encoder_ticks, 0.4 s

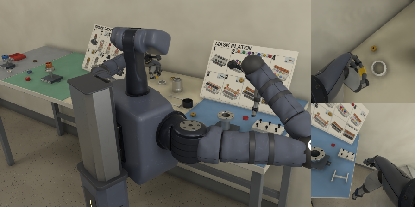R joints 86 53 -51 128 74 -107 65, 449 -204 196, 0 0 -100, 100 0 0, 96, tips 15 -12 123, 21 106 124, 4 106 125, -13 107 122, -28 104 102. L joints 64 70 -54 62 73 -59 6, 589 631 19, -1 0 -100, -95 -30 1, 8, tips 18 -30 107, 18 -62 108, 6 -44 66, -10 -40 59, -21 -40 54. Torso joints 555. Base. Camera -487 -839 785, 52 72 -45, 79 -61 -5
3028,2652,1468,3507,2889,826,2783,96,15,-12,123,21,106,124,4,106,125,-13,107,122,-28,104,102,2776,2848,1431,2750,2878,1372,2121,8,18,-30,107,18,-62,108,6,-44,66,-10,-40,59,-21,-40,54,555,0,0,2048

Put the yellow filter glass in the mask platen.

3028,2652,1468,3508,2889,826,2783,96,15,-12,123,21,106,124,4,106,125,-13,107,122,-28,104,102,2668,3071,1429,3059,2938,1415,2275,0,18,-34,104,19,-56,105,6,-44,63,-10,-41,58,-21,-41,52,555,0,0,2048
